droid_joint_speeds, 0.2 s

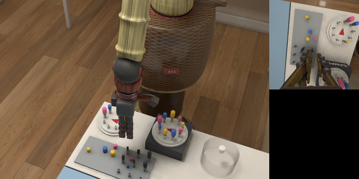R joints 21 22 39 100 -1 17 81, 481 -176 127, 2 -1 -100, -98 20 -2, 15. Torso joints 355. Camera 1174 -181 1058, -69 3 -73, 3 100 1

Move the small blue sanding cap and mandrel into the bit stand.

[-0.10, 0.14, -0.21, -0.30, 0.06, 0.40, 0.66, 0.88, 0.000]
